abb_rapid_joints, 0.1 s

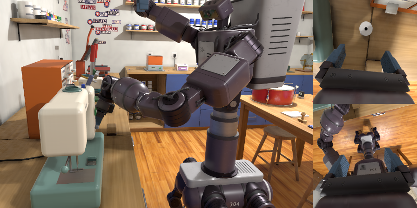R joints 116 47 -58 98 -59 110 -94, 459 -23 564, 0 0 -100, 0 -100 0, 94. L joints 55 30 -50 90 38 -83 54, 664 76 83, 40 -3 -91, -7 -100 1, 94. Torso joints 258. Camera 594 1146 445, -17 -95 -26, -98 17 3
T_ROB_R: MoveAbsJ [115.9,46.7,-57.5,98.3,-58.9,109.6,-93.5], vmax, fine, tool0;
T_ROB_R: g_MoveTo 94.0;
T_ROB_L: MoveAbsJ [54.8,30.4,-50.1,90.3,37.8,-83.5,54.0], vmax, fine, tool0;
T_ROB_L: g_MoveTo 93.8;
Set_torso [258.1];

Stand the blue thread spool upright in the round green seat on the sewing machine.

T_ROB_L: MoveAbsJ [54.8,30.0,-50.2,88.2,36.6,-81.1,53.3], vmax, fine, tool0;
T_ROB_L: g_MoveTo 53.8;
